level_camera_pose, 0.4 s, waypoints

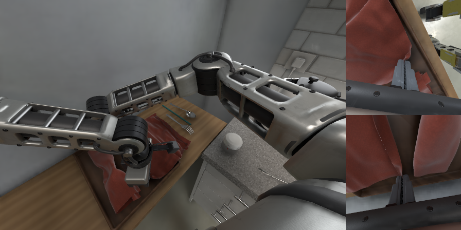R -240 414 294, -28 92 27, -70 0 -71, 2. L -82 413 150, -1 100 0, 1 0 -100, 2. Base. Head -22 45. Camera 442, 0 71 71, 100 0 0
R440603324472592527430500429002 L479603288499600500501500400002 B500500500 E500500

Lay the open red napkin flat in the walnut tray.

R440605324472592527430500429017 L479605288499600500501500400016
